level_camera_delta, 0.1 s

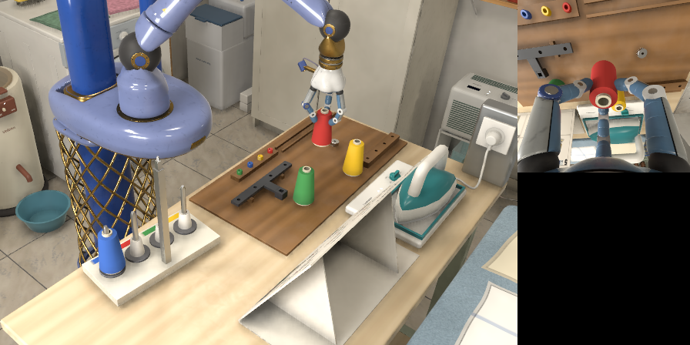R 202 756 1284, 1 100 0, 97 -1 26, 35, tips 0 -27 146, 22 13 146, -22 12 146. Base. Camera 916, 2 59 80, 100 -4 0

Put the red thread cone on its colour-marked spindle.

R449488471500500501485t500509496i487494495m512492495 B500500500
